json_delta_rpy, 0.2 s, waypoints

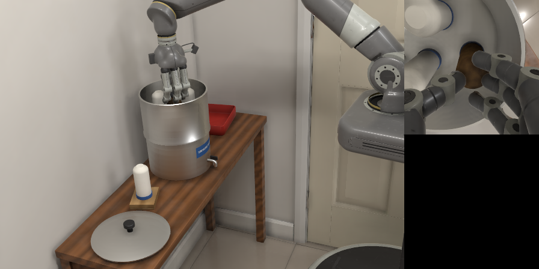R 716 152 963, 0 0 -100, -82 57 0, 19, tips 0 -20 175, 30 9 177, 0 23 178, -30 7 177. Base. Camera -245 1401 1640, 50 -73 -47, -84 -53 -7

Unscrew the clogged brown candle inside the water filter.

{"arm": {"position": {"x": -0.2, "y": 1.5, "z": 6.8}, "rotation": {"roll": 0.0, "pitch": 0.0, "yaw": -4.5}, "grip": 0.14, "thumb": {"thumb_x": 0.0, "thumb_y": -1.1, "thumb_z": 0.0}, "index": {"index_x": 0.0, "index_y": 2.0, "index_z": 0.0}, "middle": {"middle_x": 0.0, "middle_y": 1.0, "middle_z": 0.0}, "ring": {"ring_x": 0.0, "ring_y": 2.0, "ring_z": 0.0}}, "base": {"forward": -0.1, "left": 0.0, "turn_left": 0.0}}
